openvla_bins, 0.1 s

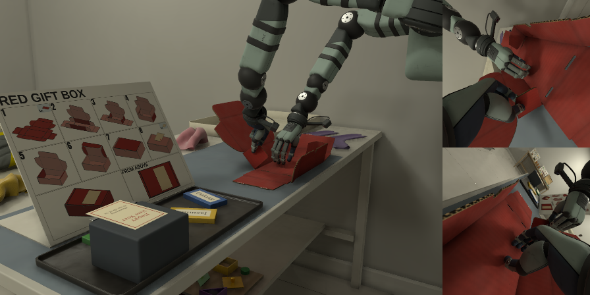R 205 39 1262, -10 96 26, -66 14 -74, 27, tips 13 24 102, 17 61 104, 3 67 105, -10 68 102. L 100 7 1185, -26 88 39, -54 20 -82, 0, tips 12 -35 102, 14 -44 103, 6 -38 53, -8 -36 47. Base. Camera 1123, 1 -97 -23

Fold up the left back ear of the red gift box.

128 128 128 128 128 128 134 128 128 128 128 128 128 128 128 128 128 128 128 133 131 126 131 126 132 0 128 128 128 128 128 128 128 128 128 128 128 128 128 128 128
